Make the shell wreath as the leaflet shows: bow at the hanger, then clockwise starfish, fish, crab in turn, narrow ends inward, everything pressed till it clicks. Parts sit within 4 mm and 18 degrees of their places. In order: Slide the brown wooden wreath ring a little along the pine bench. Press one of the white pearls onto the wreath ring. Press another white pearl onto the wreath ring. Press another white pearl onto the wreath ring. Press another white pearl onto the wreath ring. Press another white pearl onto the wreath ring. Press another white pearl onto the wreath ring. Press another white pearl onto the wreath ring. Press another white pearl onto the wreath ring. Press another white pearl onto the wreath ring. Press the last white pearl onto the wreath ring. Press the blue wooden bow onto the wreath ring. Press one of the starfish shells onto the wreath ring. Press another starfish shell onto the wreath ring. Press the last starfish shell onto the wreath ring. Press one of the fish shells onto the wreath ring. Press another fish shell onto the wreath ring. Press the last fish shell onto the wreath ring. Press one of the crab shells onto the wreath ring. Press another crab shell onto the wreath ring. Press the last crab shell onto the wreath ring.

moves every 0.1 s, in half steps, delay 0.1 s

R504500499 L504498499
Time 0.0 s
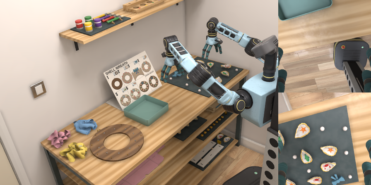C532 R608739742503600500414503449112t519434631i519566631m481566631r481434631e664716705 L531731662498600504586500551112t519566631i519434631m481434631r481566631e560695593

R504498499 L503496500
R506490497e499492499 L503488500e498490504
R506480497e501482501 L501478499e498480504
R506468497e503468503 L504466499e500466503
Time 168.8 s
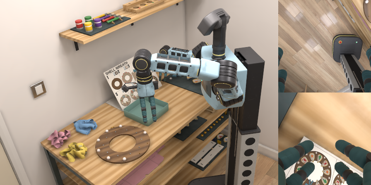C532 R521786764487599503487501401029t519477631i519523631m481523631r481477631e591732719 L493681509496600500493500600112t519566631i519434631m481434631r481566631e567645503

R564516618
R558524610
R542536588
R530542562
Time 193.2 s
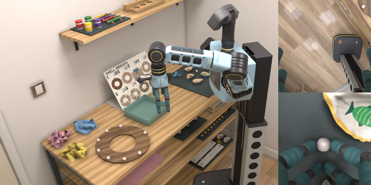C532 R618804802505599511403503523016t518483631i519515631m481505630r481490631e623736721 L507681523496600500493500600112t519566631i519434631m481434631r481566631e581645517

R500460500
R494434495500496500500
R478418485500490500500
R451418468500486500500
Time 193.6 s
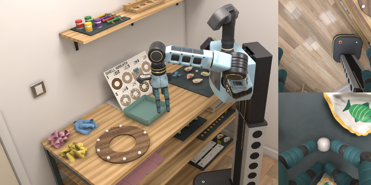C532 R617797801505599512402503522016t518483631i519515632m481505630r481491630e626734720 L507681523496600500493500600112t519566631i519434631m481434631r481566631e581645517

R422428450500484500500
R400446435500482500500
R391464428499480502500
R386480421499480502500
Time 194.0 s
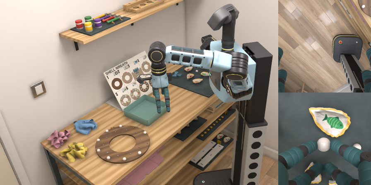C532 R607786795505599513401503514016t518483631i519515632m481505630r481491630e629735716 L507681523496600500493500600112t519566631i519434631m481434631r481566631e581645517

R386490419497480503500
R387496414497482503500
R386498411497480503500
R389498411499480502500
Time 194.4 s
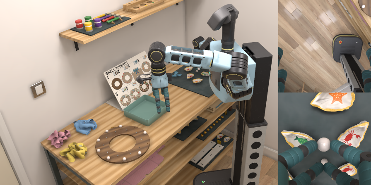C532 R588784782503599513400503503016t518483631i519515632m481505630r481491630e629739713 L507681523496600500493500600112t519566631i519434631m481434631r481566631e581645517

R393500409497480500500
R399500406497482500500
R401498403499482502500
R402498398499480502500
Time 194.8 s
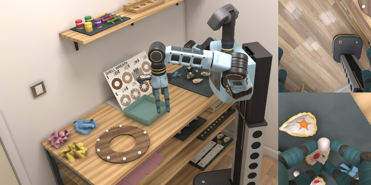C532 R568784765502599514401503491016t518483631i519515632m481505630r481491630e625742712 L507681523496600500493500600112t519566631i519434631m481434631r481566631e581645517

R402500396499480502500
R402500396496480502500
R402500396497480503500
R405498395497480503500
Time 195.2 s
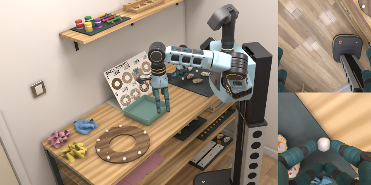C532 R553784750501599514402503481016t518483631i519515632m481505630r481491630e621745713 L507681523496600500493500600112t519566631i519434631m481434631r481566631e581645517

R407498392499480502500e442504533
R410498392499480502500e435498543
R412498389499480502500e429484553
R418500388499480502500e421486547
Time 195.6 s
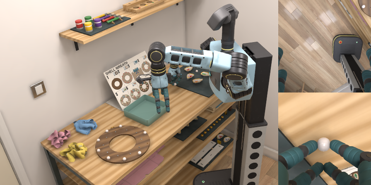C532 R537783732499599514405503470015t518483631i519515632m481505630r481491630e611746718 L507681523496600500493500600112t519566631i519434631m481434631r481566631e581645517

R424500387497482500500e413480548
R428502386496482502500e406486535
R432502384496480502500e396486527
R433500382497480503500e392500503
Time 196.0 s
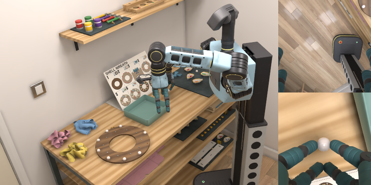C532 R524784713498599514408504460015t518483631i519515632m481505630r481491630e596743726 L507681523496600500493500600112t519566631i519434631m481434631r481566631e581645517

R434498378499480502500e391512479
R434496375497480500500e388514464
R434494375497480500500e391518451
R438496376496480502500
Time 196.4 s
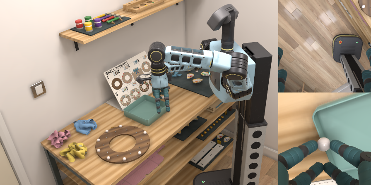C532 R511784691496599513414504449015t518483631i519515632m481505630r481491630e573745722 L507681523496600500493500600112t519566631i519434631m481434631r481566631e581645517

R442498374497480503500
R445500371497480503500
R447500368499480502500
R450498367499480502500
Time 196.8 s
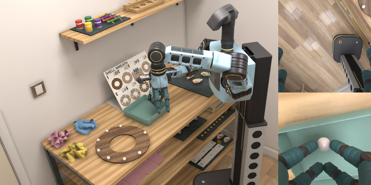C532 R501784670495599512420503439015t518483631i519515632m481505630r481491630e558749708 L507681523496600500493500600112t519566631i519434631m481434631r481566631e581645517

R453498367499480502500
R456496367499480502500
R457496365499480502500
R458498364497480503500
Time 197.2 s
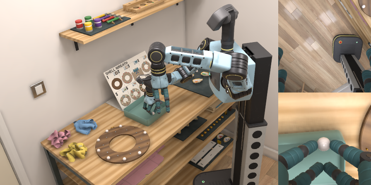C532 R493784647494599512428504431015t518483631i519514632m481505630r481491630e546748691 L507681523496600500493500600112t519566631i519434631m481434631r481566631e581645517

R459500362497480503500
R462506362497482503500
R465512364499480502500
R472528372499480502500
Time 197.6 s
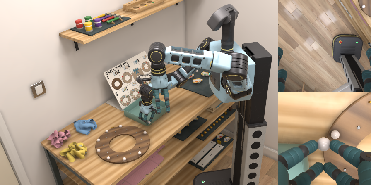C532 R486785627493599511435503424015t518483631i519514632m481505630r481491630e540744677 L507681523496600500493500600112t519566631i519434631m481434631r481566631e581645517

R479542388497480503500
R489556422497484503500
R494560454497486503500
R498546480
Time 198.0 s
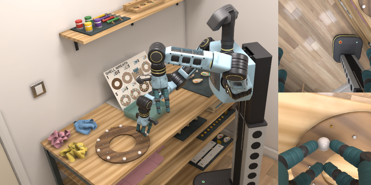C532 R482791607492599510443504418015t518483631i519514632m481505630r481491630e537737659 L507681522496600500493500600112t519566631i519434631m481434631r481566631e581645517

hold
hold
hold
hold
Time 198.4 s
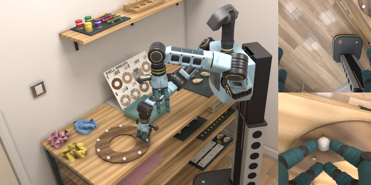C532 R482797605491599509446503416015t518483631i519514632m481505630r481491630e538737656 L507681523496600500493500600112t519566631i519434631m481434631r481566631e581645517

hold
hold
R502498504
R503498505
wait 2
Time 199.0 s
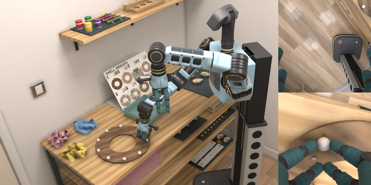C532 R482797605491599509446503416015t518483631i519514632m481505630r481491630e538737656 L507681523496600500493500600112t519566631i519434631m481434631r481566631e581645517

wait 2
R502502501
R502506501
R502508501
R503510503
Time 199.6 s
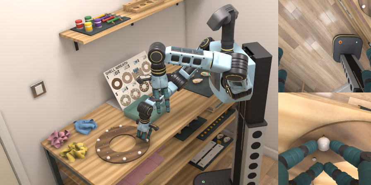C532 R482798605491599509446503416015t518483631i519514632m481505630r481491630e538737656 L507681523496600500493500600112t519566631i519434631m481434631r481566631e581645517

R503512503
R503512503
R503512503
R503512503
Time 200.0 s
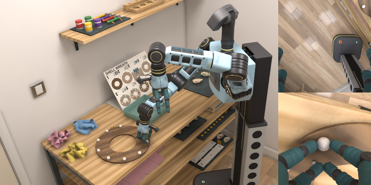C532 R482800605491599509446503416015t518483631i519514632m481505630r481491630e539737655 L507681523496600500493500600112t519566631i519434631m481434631r481566631e581645517

R503514503
R503514503
R502514504
hold
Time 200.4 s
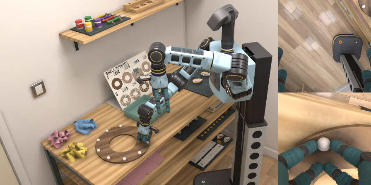C532 R482802605491599509446503416015t518484631i519514631m481505630r481491630e539737655 L507681522496600500493500600112t519566631i519434631m481434631r481566631e581645517

Ri500496498
hold
R503504503
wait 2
R503498503t500501500i500498500r500501500
R503492503t500501500i500499500m500499500r500501500
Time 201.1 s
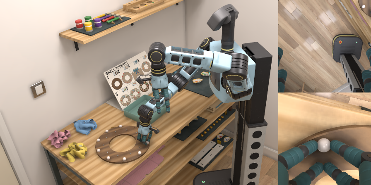C532 R482803605491599509446502416015t518484631i519515631m481505630r481491630e539737655 L507681523496600500493500600112t519566631i519434631m481434631r481566631e581645517

R505472504t500498500i500502500m500502500r500498500
R507448508t500496500i500504500m500504500r500496500
R507426526502508501500t500492500i500508500m500513500r500488500
R508418550500518500500t500495500m500516500r500488500
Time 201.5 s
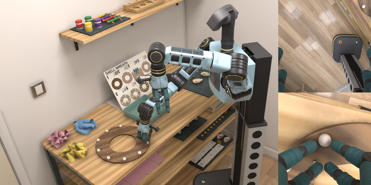C532 R482798606491599509446502416020t518481631i519517631m481508630r481489630e539738656 L507681522496600500493500600112t519566631i519434631m481434631r481566631e581645517

R512430587500530500500m500513501
R517446616500536500500
R523470634501538498500
R525484641501540498500m500502500
